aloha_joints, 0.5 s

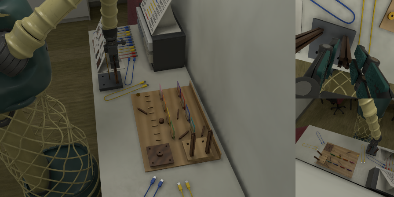R joints 125 -7 36 117 -66 -27 97, 534 100 1000, 0 1 -100, -10 -100 -1, 32. Torso joints 837. Base. Camera 367 -1327 2068, 17 70 -70, 96 -29 -5
[2.177, -0.127, 0.622, 2.045, -1.160, -0.467, 1.691, 0.29, 0.837, 0.000, 0.000, 0.000]

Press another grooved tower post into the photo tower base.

[2.279, -0.006, 0.748, 2.079, -1.043, -0.637, 1.589, 0.40, 0.837, 0.000, 0.000, 0.000]
